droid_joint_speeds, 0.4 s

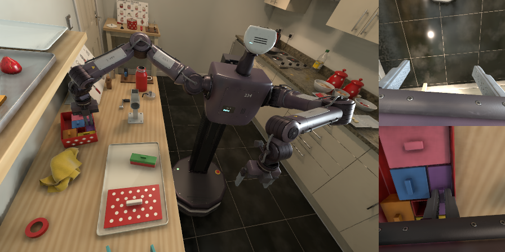R joints 36 121 -74 77 -62 32 33, 145 -733 59, 0 0 -100, -44 90 0, 9. L joints 115 14 -104 88 -84 24 162, 487 27 144, 0 0 -100, 0 100 0, 110. Torso joints 700. Base. Camera 855 -338 739, -74 13 -66, 2 99 17

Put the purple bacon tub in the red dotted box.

[0.00, 0.00, 0.00, 0.00, 0.00, 0.00, 0.00, 0.78, 0.00, 0.00, 0.00, 0.00, 0.00, 0.00, 0.00, 0.00, 0.000, 0.000, 0.000, 0.000]
